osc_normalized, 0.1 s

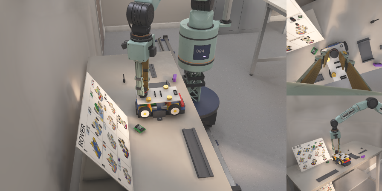R 860 -503 140, 0 0 -100, -90 44 0, 45. Base. Camera 1847 -574 798, -81 6 -58, 9 100 -3

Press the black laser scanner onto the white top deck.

[0.000, 0.000, 0.000, 0.000, 0.000, 0.000, 0.46, 0.000, 0.000, 0.000]
